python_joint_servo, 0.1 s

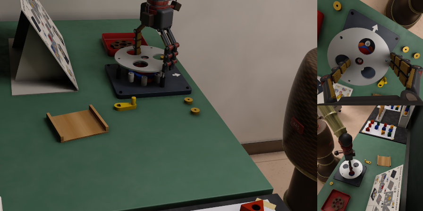R joints 26 24 32 81 0 43 -54, 588 -266 84, 0 0 -100, -47 88 0, 120. Torso joints 255. Camera 1029 952 693, -31 -80 -51, -95 31 9
arm.servo_j([0.447, 0.422, 0.561, 1.411, 0.002, 0.743, -0.937])
arm.gripper.move(0.120)
torso.move(0.255)

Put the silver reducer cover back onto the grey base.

arm.servo_j([0.445, 0.425, 0.565, 1.411, 0.000, 0.733, -0.935])
arm.gripper.move(0.112)
